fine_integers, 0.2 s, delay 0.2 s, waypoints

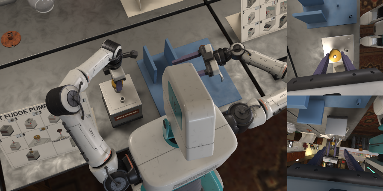R 370 -173 273, 22 93 -29, -97 23 0, 75. L 449 77 232, 0 0 -100, -100 3 0, 49. Base. Camera -189 240 1460, 39 -18 -90, -42 -91 -1
37045,-17329,27251,-12220,15488,9005,7507,44890,7746,23158,-21888,22513,-7,4904,0,0,0

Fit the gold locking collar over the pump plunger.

37041,-17385,27248,-12216,15494,9013,7507,44892,7730,22653,-21890,22521,-11,3913,-63,0,0
